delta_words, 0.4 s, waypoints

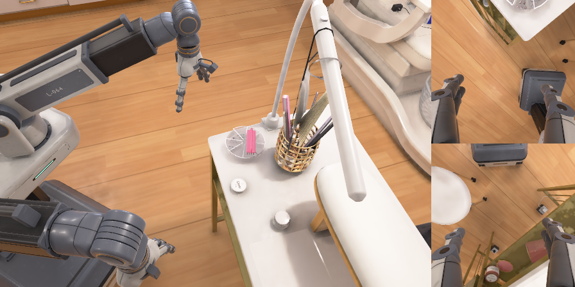R -142 693 157, 0 100 0, 47 0 88, 126, tips 0 -75 146, 12 74 147, -12 74 147. L -70 659 683, 0 100 0, -47 0 -88, 126, tips 0 75 145, 12 -74 147, -12 -74 147. Camera 766, 0 80 59, 100 0 0

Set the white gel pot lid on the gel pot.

R right 23 down 1 away 12 tipaway 7 cw 9 tipright 1 close 26t500516499i500482499m500482499 L right 19 down 2 near 63 tipnear 5 cw 7 tipright 8 close 26t500484500i500519500m500519500
